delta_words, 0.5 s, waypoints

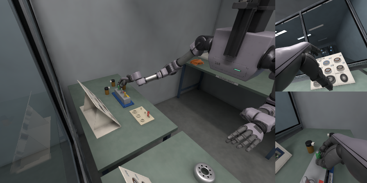R -181 691 1156, -58 75 -31, -53 -6 84, 13, tips 15 30 124, 21 59 126, 5 56 125, -12 43 55, -28 40 51. L 406 506 389, -79 58 -21, 41 75 51, 96, tips 15 12 123, 26 -105 124, 5 -106 125, -16 -106 122, -40 -102 103. Base. Camera 786, 0 54 84, 100 0 0

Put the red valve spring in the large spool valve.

R right 44 up 46 near 28 tipnear 1 ccw 7 tipleft 1 open 27t500489500i501514500m500517500r500497510l501498507 L right 0 tipaway 0 B500500500
